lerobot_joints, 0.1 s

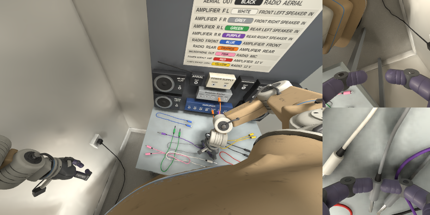R joints 50 58 -114 111 -44 -44 135, 165 -390 6, 0 -15 -99, 100 -3 0, 6, tips 0 -11 128, 0 12 128. L joints 71 44 -87 122 -76 -21 16, 317 217 175, 11 -17 -98, 84 54 0, 21, tips 0 19 130, 0 -19 131. Torso joints 587. Base. Head -26 50. Camera 85 -34 712, 57 -28 -77, -43 -90 0
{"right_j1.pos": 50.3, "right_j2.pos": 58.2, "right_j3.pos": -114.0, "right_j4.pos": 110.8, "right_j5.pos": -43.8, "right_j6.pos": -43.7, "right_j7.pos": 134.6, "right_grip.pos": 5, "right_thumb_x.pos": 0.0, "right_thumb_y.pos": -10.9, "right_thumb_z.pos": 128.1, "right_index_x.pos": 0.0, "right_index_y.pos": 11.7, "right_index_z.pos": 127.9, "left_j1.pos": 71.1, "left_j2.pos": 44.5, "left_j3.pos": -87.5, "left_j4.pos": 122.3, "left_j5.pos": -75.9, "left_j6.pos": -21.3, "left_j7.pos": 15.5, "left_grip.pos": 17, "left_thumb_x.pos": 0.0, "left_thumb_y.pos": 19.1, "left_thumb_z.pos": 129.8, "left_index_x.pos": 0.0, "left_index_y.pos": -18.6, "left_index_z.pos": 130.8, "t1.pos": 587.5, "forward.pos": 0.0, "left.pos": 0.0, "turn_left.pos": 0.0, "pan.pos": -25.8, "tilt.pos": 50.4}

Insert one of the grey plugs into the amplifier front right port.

{"right_j1.pos": 54.6, "right_j2.pos": 60.1, "right_j3.pos": -115.0, "right_j4.pos": 116.4, "right_j5.pos": -49.4, "right_j6.pos": -44.1, "right_j7.pos": 139.7, "right_grip.pos": 0, "right_thumb_x.pos": 0.0, "right_thumb_y.pos": -1.0, "right_thumb_z.pos": 123.1, "right_index_x.pos": 0.0, "right_index_y.pos": -4.3, "right_index_z.pos": 119.9, "left_j1.pos": 71.2, "left_j2.pos": 44.5, "left_j3.pos": -87.5, "left_j4.pos": 122.3, "left_j5.pos": -76.0, "left_j6.pos": -21.2, "left_j7.pos": 15.6, "left_grip.pos": 17, "left_thumb_x.pos": 0.0, "left_thumb_y.pos": 19.1, "left_thumb_z.pos": 129.9, "left_index_x.pos": 0.0, "left_index_y.pos": -18.9, "left_index_z.pos": 130.9, "t1.pos": 587.0, "forward.pos": 0.2, "left.pos": 0.0, "turn_left.pos": 0.0, "pan.pos": -25.7, "tilt.pos": 50.4}
